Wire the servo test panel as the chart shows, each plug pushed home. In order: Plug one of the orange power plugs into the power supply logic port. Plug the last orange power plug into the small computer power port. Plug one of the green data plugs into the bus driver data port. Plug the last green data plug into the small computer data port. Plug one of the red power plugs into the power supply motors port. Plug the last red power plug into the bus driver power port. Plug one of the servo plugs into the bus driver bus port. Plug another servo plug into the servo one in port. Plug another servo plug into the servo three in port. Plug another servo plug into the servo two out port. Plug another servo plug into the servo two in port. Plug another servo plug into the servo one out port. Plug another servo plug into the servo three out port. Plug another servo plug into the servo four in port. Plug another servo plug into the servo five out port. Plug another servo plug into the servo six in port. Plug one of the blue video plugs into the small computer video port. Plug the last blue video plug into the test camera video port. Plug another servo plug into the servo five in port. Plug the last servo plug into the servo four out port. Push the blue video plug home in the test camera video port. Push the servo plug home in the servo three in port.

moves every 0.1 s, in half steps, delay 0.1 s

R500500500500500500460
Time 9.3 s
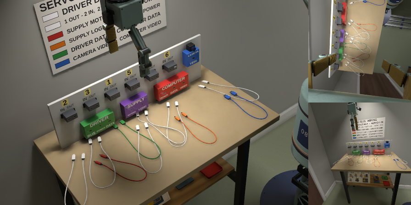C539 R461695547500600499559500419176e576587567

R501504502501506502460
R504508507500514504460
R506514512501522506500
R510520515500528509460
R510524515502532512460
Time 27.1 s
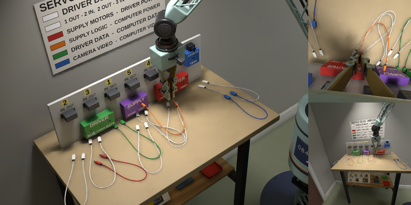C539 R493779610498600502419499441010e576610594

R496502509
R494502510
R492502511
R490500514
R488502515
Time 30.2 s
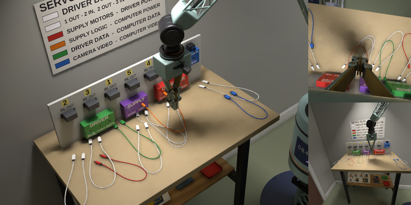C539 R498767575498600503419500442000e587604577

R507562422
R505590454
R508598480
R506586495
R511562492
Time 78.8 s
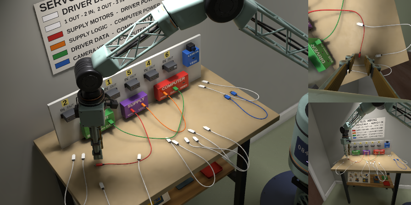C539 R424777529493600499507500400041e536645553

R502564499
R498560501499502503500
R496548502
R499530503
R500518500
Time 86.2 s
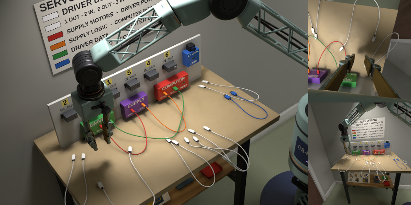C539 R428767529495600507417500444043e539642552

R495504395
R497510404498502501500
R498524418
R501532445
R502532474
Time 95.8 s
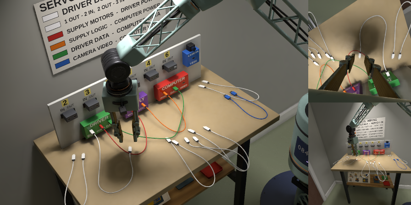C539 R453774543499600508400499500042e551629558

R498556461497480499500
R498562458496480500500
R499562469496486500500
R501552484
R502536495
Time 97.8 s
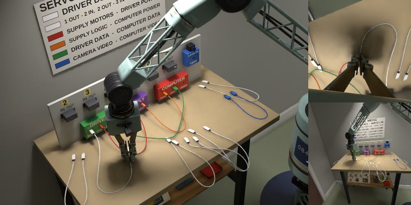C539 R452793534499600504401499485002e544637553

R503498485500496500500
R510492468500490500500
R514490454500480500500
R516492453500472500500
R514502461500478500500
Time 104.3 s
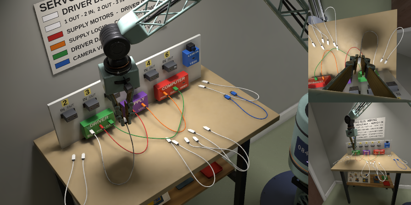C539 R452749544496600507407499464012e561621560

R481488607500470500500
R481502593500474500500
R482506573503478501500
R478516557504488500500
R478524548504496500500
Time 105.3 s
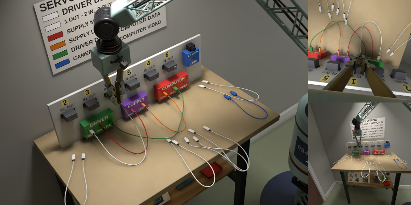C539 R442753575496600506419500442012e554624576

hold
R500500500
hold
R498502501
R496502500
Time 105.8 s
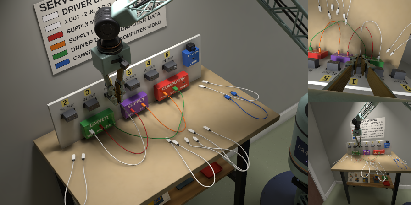C539 R442753575495600506419500441012e555624575

R493500504
R493500508
R492500511
R492502511
R490504512
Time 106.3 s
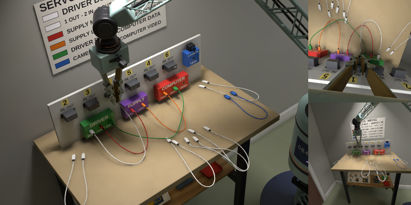C539 R441753577496600506419500441012e553625576

R489504513
hold
hold
hold
R497502504
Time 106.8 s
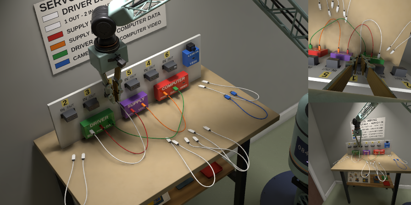C539 R440753578496600506419500442012e552626577

R498500501501500502514
R501500502501500502507
hold
hold
hold
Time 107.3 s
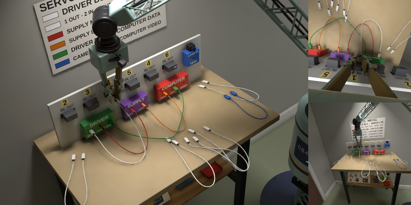C539 R440753578495600506419500442019e553625577

hold
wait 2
R499480489
R494464476500502500523
R475470457500510500500
R450492443499518498500
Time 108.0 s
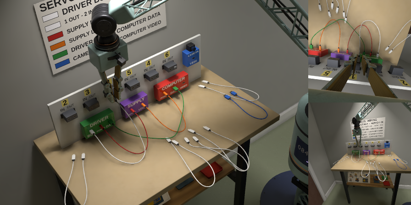C539 R440749576495600506418499442019e554625576

R435502428499522498500
R432498422500522500500
R431496419501524502500
R431504423499528503500
R434520426499528503500
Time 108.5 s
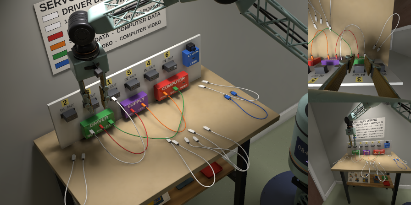C539 R424747557497600507409501459042e540638566

R437540431499526503500
R446564445499524503500
R459578460499520503500
R469586471497516504500
R476586476497514504500
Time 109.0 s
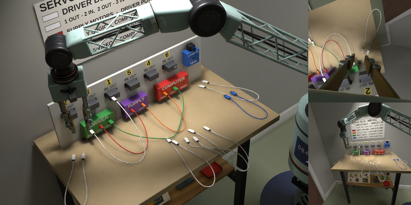C539 R410756542499600508402501481042e524660556

R486568487497512504500
R491546491499508503500
R495522498499504503500
hold
hold
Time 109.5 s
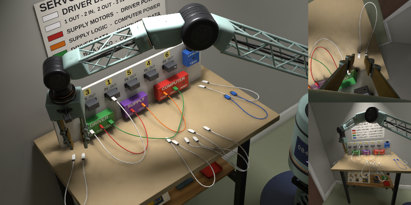C539 R405774537500600508400500492042e519669554

hold
R501518502500500500479
R501538506
R502560508500502500500
R504568507
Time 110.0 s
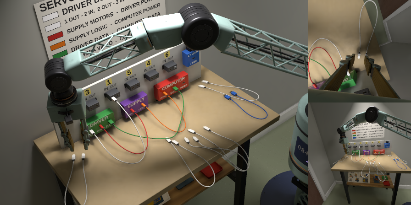C539 R406778538499600508400500492036e518669554

R502560504499502503500
R501546502
R503526501
R500516500
R500506500500500500500
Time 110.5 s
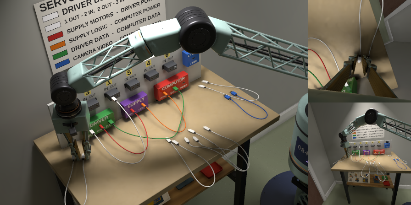C539 R406791539499600507400499493021e517672554

R500504500
hold
R500504500500500500490
R500504500500500500490
R500504500500500500490
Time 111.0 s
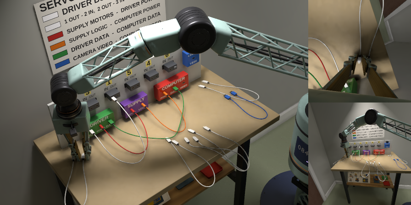C539 R406792539499600507400499493021e517672554

R500504500500500500490
R500502500500500500494
R500502500500500500494
R500502500503500501494
hold
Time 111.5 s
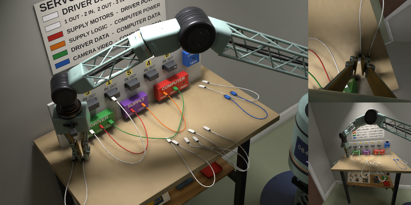C539 R406792539499600507400499493012e517672554

R500502500500500500500
hold
hold
R501480497
R504454495502498499500
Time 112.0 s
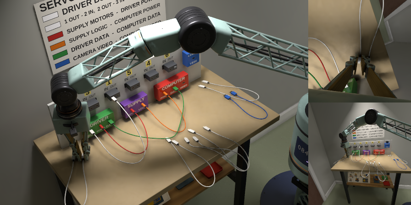C539 R406792539499600507400499493012e517672554

R507428501500488500500
R506416508500478500500
R509402513500472500500
R512396514501470497500
R514392513501470497500
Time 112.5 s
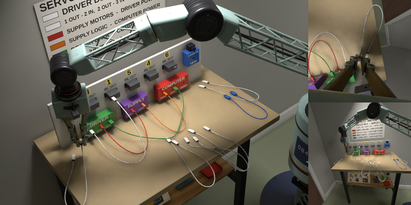C539 R408773540497600507402498479012e523662556

R515398512501470497500
R529412521501470497500
R544432533501470497500
R562462549501474497500
R568490557501480497500
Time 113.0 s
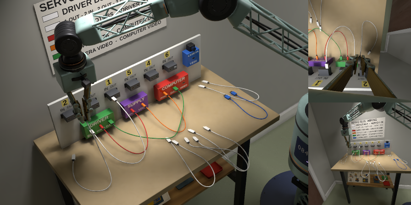C539 R416747547495600506414498449012e533647560

R548514558501486497500
R519524549501492497500
R494532537
R487530527501500497500
R490516512
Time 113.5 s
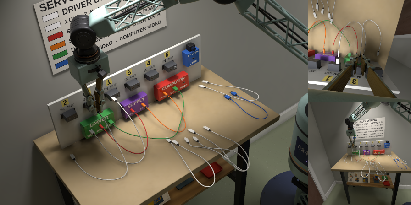C539 R424752560495600506419500441012e541637568

R497504504
hold
hold
hold
hold
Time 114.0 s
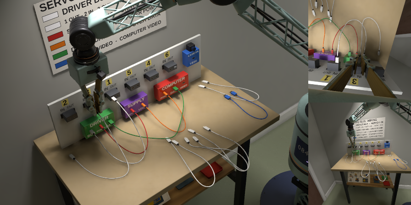C539 R423753561495600506419499441012e540638568

hold
R494500501
R488502502
R487504505
R489504508
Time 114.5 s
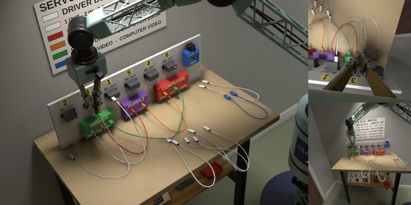C539 R421753562495600506419500442012e539639568

R489500510
R490498512
R488498515
R487498518
R487498518
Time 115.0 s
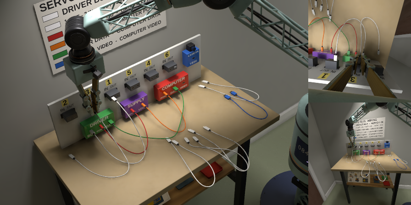C539 R420754562497600504419500441012e536642569

hold
R486500516
hold
R488500515
R497500506
R503498496
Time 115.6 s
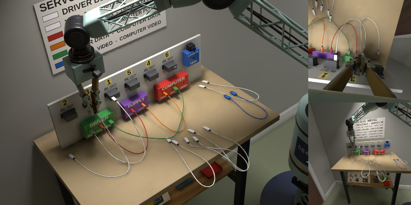C539 R420753563497600504419500441012e536642570

R505498493
R505500493
R503500494
hold
hold
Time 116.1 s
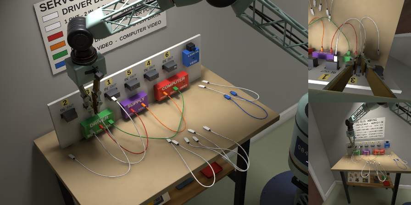C539 R421753561495600506419499442012e538640568

hold
hold
hold
R502500504
R504500507
R500500509
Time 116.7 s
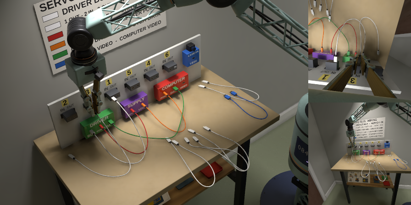C539 R421753561495600506419500442012e538640568

R496502509
R491502509
R490502512
R490502512
R489504513
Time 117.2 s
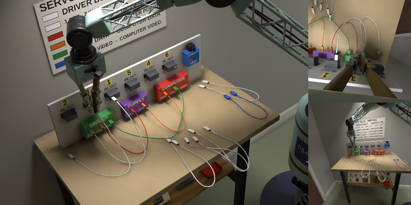C539 R421753563496600506419500441012e537641569

R490504512
hold
hold
R496502502
R499500498501500502514
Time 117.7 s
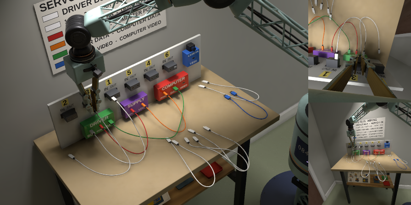C539 R420753564496600505419500441012e537641570

R499500498501500502507
hold
hold
hold
hold
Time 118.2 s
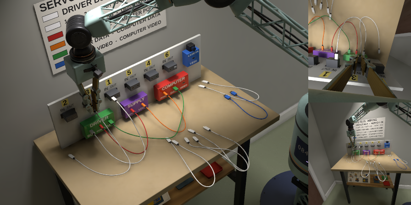C539 R420753564495600506419500442018e537641570

hold
hold
R496478488500500500523
R491460471500498500500
R473464444500492500500
R451488424501488502500
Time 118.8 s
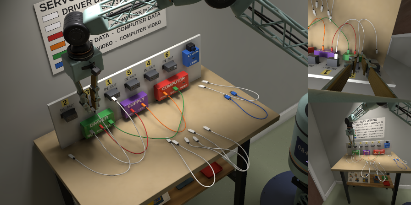C539 R419747560495600505420499441022e537641568

R436514416502484499500
R433528424500482500500
R438560446498484501500
R452586469499486503500
R462598484499486503500
